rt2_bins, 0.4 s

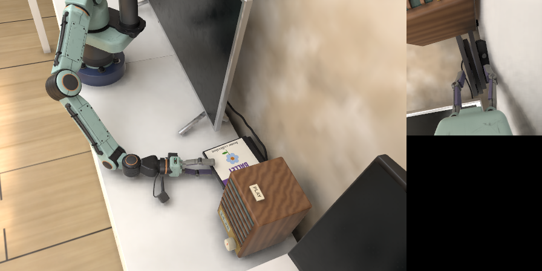R 216 476 38, -44 90 -2, 2 -2 -100, 40. Camera 722 574 850, -59 -15 -80, -39 92 12

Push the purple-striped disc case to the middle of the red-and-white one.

0 123 135 128 128 128 128 159
